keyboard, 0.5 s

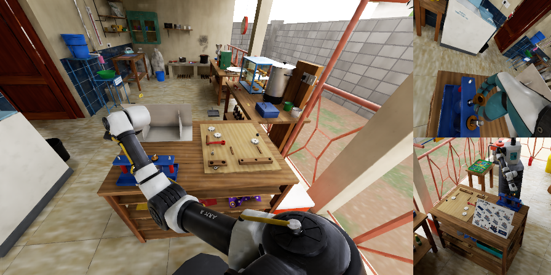R -333 443 459, 0 100 0, -88 0 47, 24, tips 15 26 124, 24 65 125, 6 66 125, -10 43 56, -22 42 51. Base. Head -40 36. Camera 1432, 2 62 79, 100 -4 0

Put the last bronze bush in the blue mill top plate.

> f23 x15
